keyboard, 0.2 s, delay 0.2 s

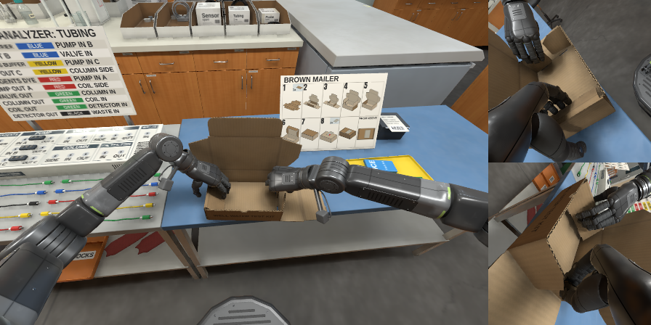R 112 554 388, 1 88 48, -100 -2 5, 0, tips 15 37 124, 21 49 125, 5 51 124, -13 51 122, -27 49 109. L -112 555 363, -7 100 0, -100 -7 -1, 66, tips 15 -11 125, 21 -91 126, 4 -92 125, -13 -89 121, -27 -90 109. Base. Head -3 46. Camera 1398, 0 74 67, 100 0 0

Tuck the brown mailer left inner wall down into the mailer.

L> d2 f3 e1 l1 x6 thumb 0 -13 0 index 0 1 1 middle 0 -2 0 ring 0 2 0 little 0 4 1
